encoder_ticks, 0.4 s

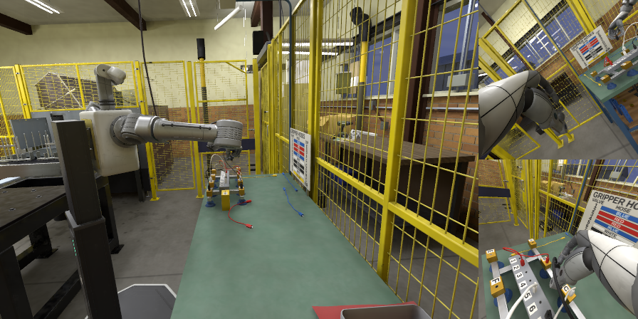R joints 59 71 -73 127 32 -50 101, 631 -174 1058, 10 41 -90, 99 -6 9, 2, tips 18 37 122, 19 62 122, 7 48 68, -11 47 60. L joints 41 105 -73 104 21 29 63, 579 474 1112, 37 -31 -88, -67 56 -48, 13, tips 16 -30 122, 18 -71 123, 7 -47 81, -11 -44 72. Torso joints 792. Base. Camera -261 -1248 1369, 65 73 -22, 74 -67 -4
2719,2855,1220,3491,2417,1484,3198,2,18,37,122,19,62,122,7,48,68,-11,47,60,2514,3238,1222,3229,2283,2380,2760,13,16,-30,122,18,-71,123,7,-47,81,-11,-44,72,792,0,0,2048

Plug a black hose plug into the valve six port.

2597,2810,1228,3469,2340,1546,3290,0,17,43,121,20,56,120,7,48,68,-11,46,61,2513,3237,1222,3229,2284,2380,2757,12,16,-30,122,18,-71,124,7,-47,81,-11,-43,71,793,0,0,2048
